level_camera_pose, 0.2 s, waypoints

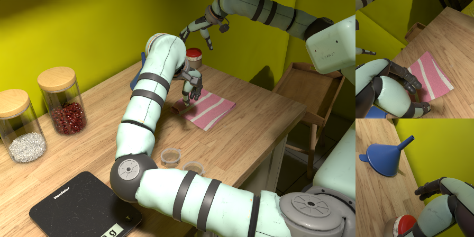R 41 553 1053, -1 99 16, -97 -5 25, 81, tips 13 -11 103, 18 89 104, 3 89 105. L 14 548 741, -4 100 -5, -53 -6 -84, 24, tips 13 -21 104, 18 -58 105, 3 -58 105. Camera 666, -3 64 77, 100 4 0
R510638513499599516403495525081t500500500i500500500m500500500 L504637435496600495447494416024t500500500i500500500m500500500

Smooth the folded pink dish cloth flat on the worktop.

R508639518506598520407498538081m500499500 L499637431498600499447498415024
